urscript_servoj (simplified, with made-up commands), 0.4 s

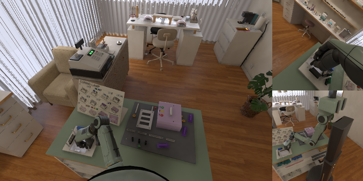R joints -14 11 87 40 -84 -68, 507 258 118, -3 9 -100, 11 99 9, 2, tips 20 45 148, 31 70 150, 8 63 149, -14 51 67. Torso joints 838. Base. Camera 109 -13 990, 69 -11 -72, -16 -99 0
servoj([-0.2509, 0.1852, 1.5103, 0.6959, -1.4603, -1.1898])
rq_move(250)
set_thumb([0.020, 0.045, 0.148])
set_index([0.031, 0.070, 0.150])
set_middle([0.008, 0.063, 0.149])
set_ring([-0.014, 0.051, 0.067])
set_torso([0.838])
set_base([0.000, 0.000, 0.0000])

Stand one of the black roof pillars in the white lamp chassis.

servoj([-0.2526, 0.1850, 1.4137, 0.7029, -1.3799, -1.2569])
rq_move(255)
set_thumb([0.022, 0.059, 0.143])
set_index([0.029, 0.057, 0.145])
set_middle([0.008, 0.060, 0.148])
set_ring([-0.013, 0.051, 0.068])
set_base([0.000, 0.000, -0.0002])
